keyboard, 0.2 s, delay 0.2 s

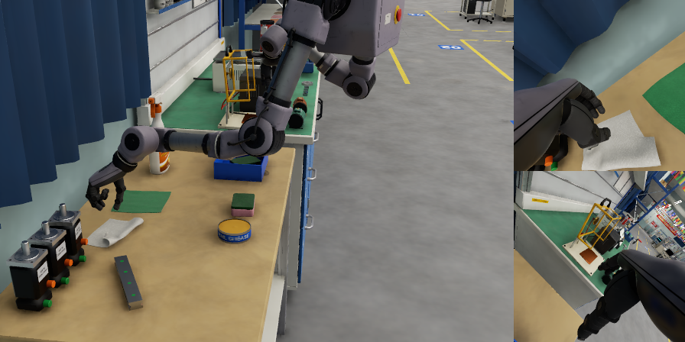R 45 503 2009, 5 100 7, -8 -7 99, 96, tips 15 -12 123, 26 105 124, 5 106 125, -16 106 122, -40 102 103. L -393 679 1385, 0 100 0, 99 0 -12, 27, tips 15 -26 124, 22 -67 125, 5 -68 125, -11 -40 66, -27 -38 60. Base. Camera 750, 1 38 92, 100 -1 0

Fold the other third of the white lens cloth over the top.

L> a1 f3 w5 e8
